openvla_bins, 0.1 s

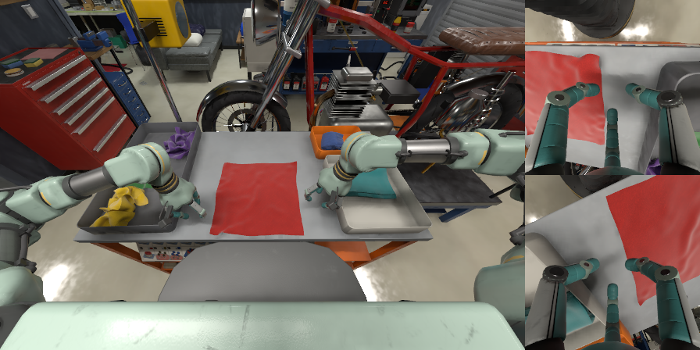R 189 77 594, -18 55 81, -61 -71 35, 44, tips 0 -30 147, 26 15 146, -26 15 147. L -221 116 571, 15 61 78, -85 48 -21, 44, tips 0 30 147, 26 -15 146, -25 -15 146. Base. Head 0 52. Camera 1488, 0 -61 -79

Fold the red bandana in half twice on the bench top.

127 123 132 129 123 116 79 128 128 128 128 128 128 128 128 128 129 120 133 129 131 138 78 128 128 128 128 128 128 128 128 128 128 128 128 128 128
